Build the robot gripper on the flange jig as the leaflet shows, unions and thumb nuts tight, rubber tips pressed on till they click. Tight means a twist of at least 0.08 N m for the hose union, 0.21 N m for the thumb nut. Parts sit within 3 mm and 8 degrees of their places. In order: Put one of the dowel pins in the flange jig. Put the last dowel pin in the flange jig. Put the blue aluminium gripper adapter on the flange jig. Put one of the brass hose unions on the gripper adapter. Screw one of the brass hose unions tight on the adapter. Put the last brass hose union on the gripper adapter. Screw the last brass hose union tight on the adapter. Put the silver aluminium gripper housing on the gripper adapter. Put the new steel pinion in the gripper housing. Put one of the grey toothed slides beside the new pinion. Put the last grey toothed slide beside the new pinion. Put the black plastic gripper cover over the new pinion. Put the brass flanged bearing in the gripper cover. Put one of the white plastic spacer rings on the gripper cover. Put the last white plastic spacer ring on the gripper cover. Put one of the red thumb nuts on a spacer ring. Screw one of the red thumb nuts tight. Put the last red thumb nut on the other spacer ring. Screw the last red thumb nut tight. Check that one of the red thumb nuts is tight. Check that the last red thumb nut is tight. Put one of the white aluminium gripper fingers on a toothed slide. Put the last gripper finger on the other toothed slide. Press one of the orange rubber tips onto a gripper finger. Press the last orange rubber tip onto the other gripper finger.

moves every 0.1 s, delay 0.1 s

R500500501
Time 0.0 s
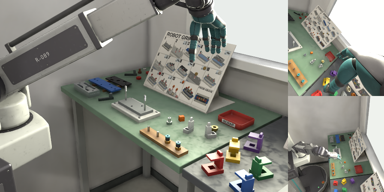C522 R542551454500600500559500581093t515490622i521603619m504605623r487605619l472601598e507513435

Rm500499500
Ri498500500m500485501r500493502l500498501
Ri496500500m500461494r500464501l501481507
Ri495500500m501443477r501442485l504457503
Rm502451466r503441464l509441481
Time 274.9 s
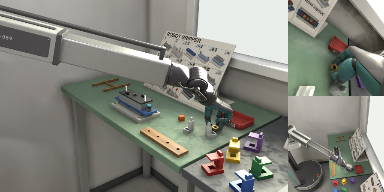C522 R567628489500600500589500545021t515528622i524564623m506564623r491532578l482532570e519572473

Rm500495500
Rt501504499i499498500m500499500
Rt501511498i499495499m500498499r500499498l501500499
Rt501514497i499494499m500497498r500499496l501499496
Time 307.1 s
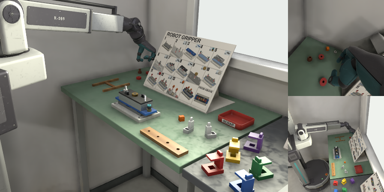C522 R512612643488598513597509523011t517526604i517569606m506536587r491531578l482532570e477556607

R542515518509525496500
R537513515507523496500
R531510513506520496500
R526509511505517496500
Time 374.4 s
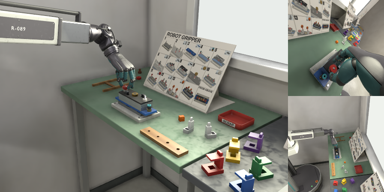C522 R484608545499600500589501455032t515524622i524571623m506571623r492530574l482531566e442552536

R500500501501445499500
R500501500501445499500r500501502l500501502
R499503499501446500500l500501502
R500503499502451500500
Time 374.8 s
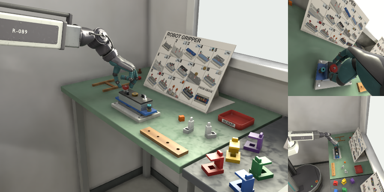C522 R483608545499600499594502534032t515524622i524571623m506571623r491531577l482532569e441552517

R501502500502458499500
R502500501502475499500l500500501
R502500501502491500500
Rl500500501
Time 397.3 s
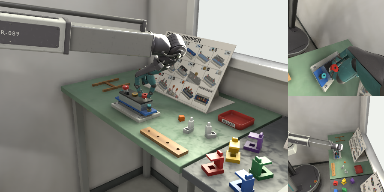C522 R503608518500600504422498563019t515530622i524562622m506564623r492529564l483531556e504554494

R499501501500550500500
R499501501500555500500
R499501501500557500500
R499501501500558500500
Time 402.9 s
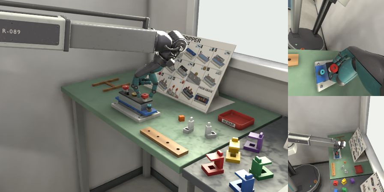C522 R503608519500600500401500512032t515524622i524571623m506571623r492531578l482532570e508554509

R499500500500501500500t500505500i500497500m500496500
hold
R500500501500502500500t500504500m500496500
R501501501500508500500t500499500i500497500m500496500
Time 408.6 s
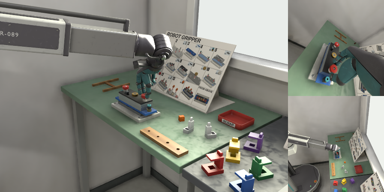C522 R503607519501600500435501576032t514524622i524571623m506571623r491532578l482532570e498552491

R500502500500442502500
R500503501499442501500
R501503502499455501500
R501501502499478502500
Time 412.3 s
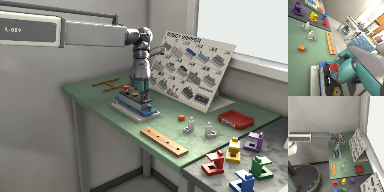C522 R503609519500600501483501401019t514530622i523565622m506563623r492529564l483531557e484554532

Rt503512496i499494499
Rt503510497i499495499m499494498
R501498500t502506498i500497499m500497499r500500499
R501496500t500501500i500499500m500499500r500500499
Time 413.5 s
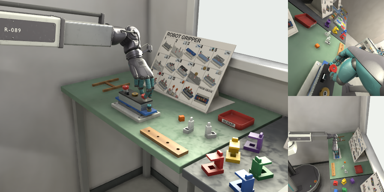C522 R503607519498600499573501431029t513524622i523569622m506569622r493529564l483531556e464552523

R500500500501442499500i500501500r499501506l500500509
R499500500501442499500t501500500r499500505l500499509
R500500500501443500500i500502500r500499506l500501506
R501500500501448500500t501500500r500500505l500501503
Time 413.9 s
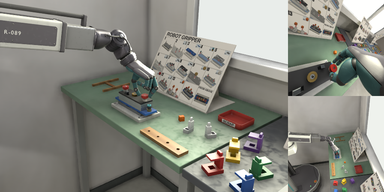C522 R503607519498600499600502498031t514524622i523570622m506571622r492529572l482530564e455551503

R501500500502450499500l500501502
R501499500502452500500r499501503l500501502
R501499500502453500500r499502503l500501505
R502500501502450500500
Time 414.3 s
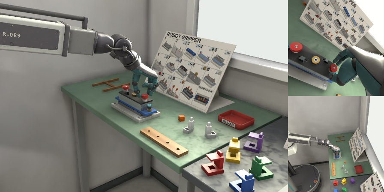C522 R503607519499600498576502565032t515524622i523571622m506571622r491530576l482532568e462551489

R501500501502445501500l500501502
R501500501501443501500l500500502
R501499501501441501500l500500501
R501500501501441502500
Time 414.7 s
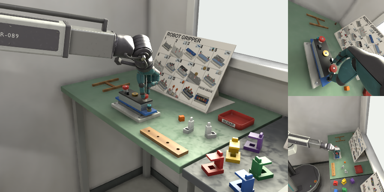C522 R503607519501600498504502600032t515524622i523571622m506571622r491531578l482532570e482552484

R501500500501441502500
R501501500501442502500
R501501501500442502500
R501502501499442502500
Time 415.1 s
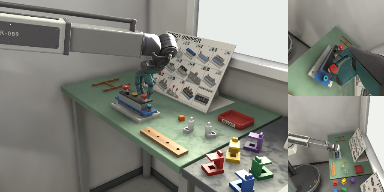C522 R503607519501600500420501560032t515524622i523571622m506571622r491531578l482532570e502553495

R501503501499443502500
R501503501499455502500
R500501501499477502500
hold
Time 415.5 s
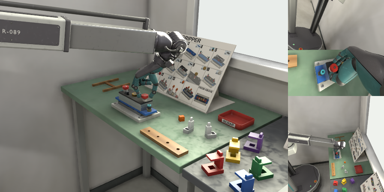C522 R503608519500600500401500513032t515524622i523571622m506571622r491531578l482532570e509554509

hold
R500500501500500500500
hold
hold
Rt500503500m500498500
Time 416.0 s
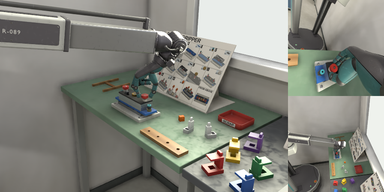C522 R503608519500600500401500512032t515524622i523571622m506571622r491531578l482532570e509554510

R500500500500501500500t500504500i500496500m500496500
Rt500504500i500493500
R500500500500502500500t500504500i500496500m500496500
R501500500500508500500t500499500i500498500m500496500
R501500500500517500500t501500500m500501500
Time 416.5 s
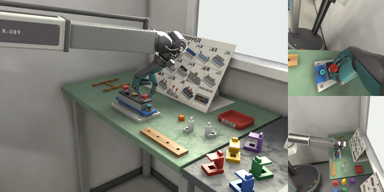C522 R503608519500600500401500515023t515527622i524566623m506566622r491531578l482532570e509554508

R500501500500534500500t501512496i499496499m500496498r500499498l501500499
R500501500500548500500t502523492i499490498m499491496r500499496l502499496
R500500500500555500500t504532486i498485496m499486494
R499499501500557499500t506530487r500499496l502499496
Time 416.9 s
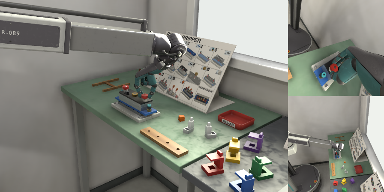C522 R503609519499600499431500573019t513530621i524564622m506564621r491531575l483531567e502554494

R499499501500557499500t506528488r500499496l502500496
R500499501501557499500t506527489i498487497m500489496r500499496l501499496
R500500501501557499500t505524490i498489497m500491497r500499496l501499496
R499500501500557499500t504522491i499490497m500492497r500499496l500500497
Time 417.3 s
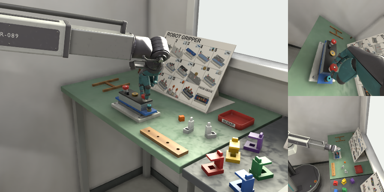C522 R503608519499600499508501600019t514530621i523564623m506563622r492529571l484530561e482553484

R499500501500558499500t504518493i499492498m499494498r500499496l500500498
R499500501500556499500t504516494i499493498m499495498r500499496l500500498
R499500502500552498500t504515495r500500496l500501498
R500500502499549498500t503514495m500495498r500500496
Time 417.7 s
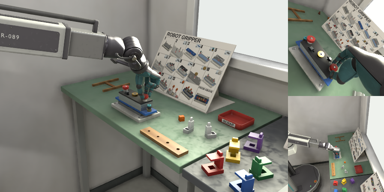C522 R503608518498600500579501562019t515530621i523565623m506564622r492528567l483530558e462553489

R500500502499547499500
R500500503499547499500t503516495i499491498m500494498r500500497l501500500
R500500502499549499500t504519493i499490497m500492497
R501500502499553499500
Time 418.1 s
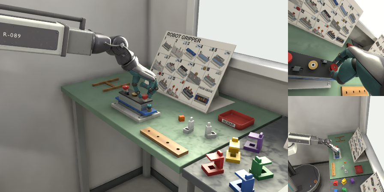C522 R503608518499600501600501505019t514530621i523565622m506564622r492528565l483531557e455553503

R501500501498556499500
R502500501498556500500i498490498
R502500501498557500500t504520493i498489498m500492497
R502500501498557500500
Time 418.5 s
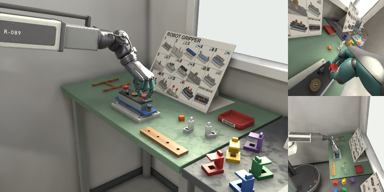C522 R503608518500600501572501431019t515530621i523565622m506563622r492528565l483531556e463553522

R502500501499557500500t504519493i499490498m500493498
R501501501499557501500t504518494i499492498m500494498
R501500501499550501500t504516494m500495498
R502500500499529501500t504515495i499493498m500496498
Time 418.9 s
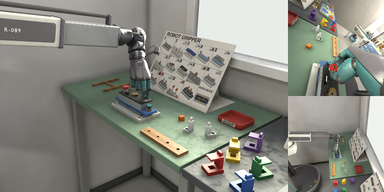C522 R503608519501600501497501400019t515530622i524565623m506563622r492528565l483531556e482554532

R502500500499510501500t504514495
R501500500
Rt504515495m500495498
Rt503510497i499495499m500497499
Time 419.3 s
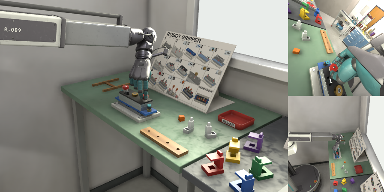C522 R503608519501600500480500402019t515530621i524565623m506563622r492528565l483531556e484554533

R501497500t500502500i500499500m500499500r500500499l500500501
R501495500500498501500t500499500i500501500m500501500r500500499l500500499
R501496500500495501500r499500500l501500500
R501498500500487500500i500501500m500501500r499500500l501500500
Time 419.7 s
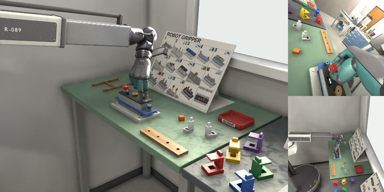C522 R503607519500600500482500402023t514528622i524566623m506565622r492528565l483531556e484553532

R501499500500468500500t500500499i500501500m500501500r501500500l500500501
R501500500500451500500t500497500i500504500m500504500r501500500
R500500500500443500500i500503500m500504500
R500500501500441499500i500501500
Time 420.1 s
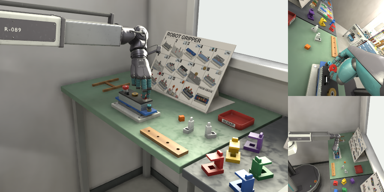C522 R503607519499600500534500406027t514526621i524568623m506567622r493528565l483531556e469553527

R500500501501441499500i500501500m500502500r499500503l500500502
R500500500501441499500l500500508
R499500500501442499500t501499500r499502508l500500506
R499500500501443500500i500501500r500502507l499501509
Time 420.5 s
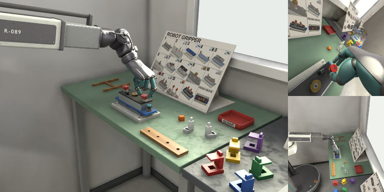C522 R503607519499600499594501465030t514525622i524570623m506570622r492528569l483531561e456552509

R500500500501446500500m500501501r500501504
R501499500502450499500r500501503l500501504
R502499500502451499500r500501503l500501502
R502500499501452500500l500501502
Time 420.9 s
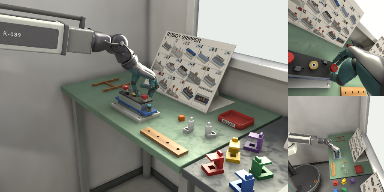C522 R503607519499600499587501549032t515524622i524571623m506571623r492531576l482532568e459552492

R501500500501450500500l500501502
R501500501502446501500l500500502
R502500501502443501500
R502500501501442501500
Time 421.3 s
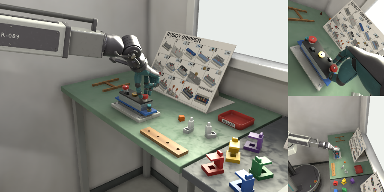C522 R503607519500600498537501593032t515524622i524571623m506571623r492531578l482532570e476552484

R501500500501442501500
R501500500501442502500
R501500500500441502500
R501501501500441502500
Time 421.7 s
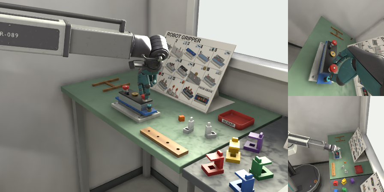C522 R503608518501600500455501589032t515524622i524571623m506571623r492531578l482532570e497553490

R500502501500441502500
R500502501499442501500
R501502500499454501500
R501501501499475502500
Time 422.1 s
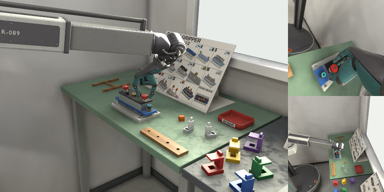C522 R503608519501600501403501525032t515524622i524571623m506571623r492531578l482532570e508554507

hold
hold
hold
Rt500503500i500499500m500496500
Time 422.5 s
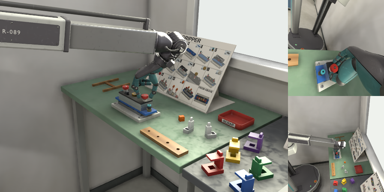C522 R503609519500600500401500512032t515524622i524571623m506571623r492531578l482532570e509555509

R500499501t500504500i500497500m500494500
Rt500504500m500494500
R500500501500502500500t500504500i500497500m500496500
R500500500500509500500t500499500i500497500
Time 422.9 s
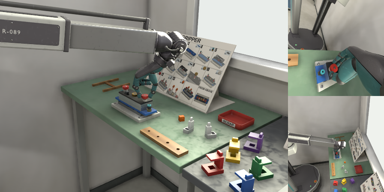C522 R503608519500600500401500513024t515527622i524568623m506565623r492531578l482532570e509554509

R500500500500518500500i500497500
R500501500500534499500t500505499i500499500m500497499
R500501501500548499500t502518495i499495499m500491497r500499497l501500498
R500500500500555500500t503527490i498489497m499486494r500499496l502499496
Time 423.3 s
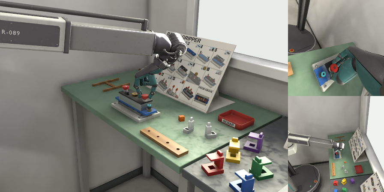C522 R503609519500600499418501557021t515528622i524565623m507564623r492531577l482532570e505554498

R500500500501556500500m499485493r500499496
R500499501501557499500t503523492m499485494r500499496l502499496
R500499501500557499500t502521492i499492498m499487495r500499496l501499496
R500500501500557499500t502519493i499494498m499488495r500499496l501499496
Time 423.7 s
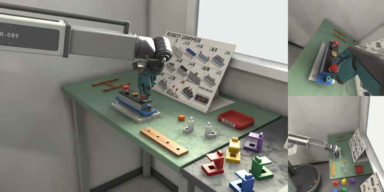C522 R503609519499600499487501599019t515529622i523563622m506563623r492530573l483530564e487554485

R500500501500557499500t502517494i499495499m500490496r500499496l501500496
R500500501500557499500t502515495i499496499m500491497r500499496
R500500500500556499500t502514495r500499496l500500498
R500500500500553498500t501513496m500491497r500499496l500500498
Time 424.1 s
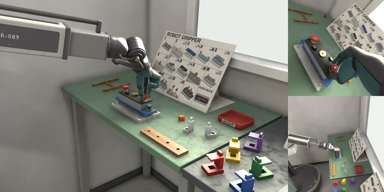C522 R503609519498600500565502576020t515529622i523564622m506564623r492528568l484530560e466553487

R500500501499550498500t501512496m500490496r500500496
R500500501499547499500l500501498
R500500501499547499500
R500500501499549499500t501513496r499501498
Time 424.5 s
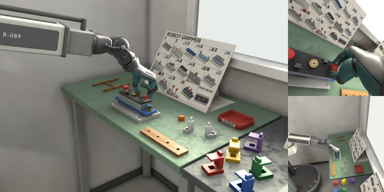C522 R503609519498600501599502513020t515529622i523565622m506564623r492528565l483531557e456553499

R500500501499552499500
R501500501498555499500
R501500501498557500500
R501500501498557500500
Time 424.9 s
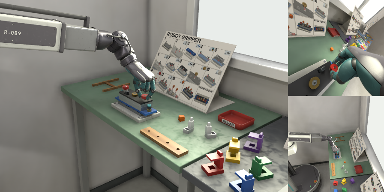C522 R503609519500600501579501439020t514529622i523564622m506564623r492529565l483531556e459553518

R501500501498557500500
R500500501499557501500
R500500501499557501500
R500500501499551501500
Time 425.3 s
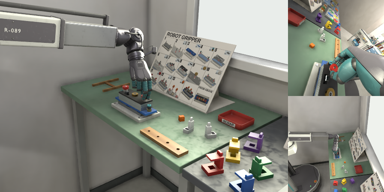C522 R503609519501600501506501400020t514529622i523565622m506563623r492529565l483531556e477554531

R501500500499529501500
hold
hold
R500497501m500491497r500500498
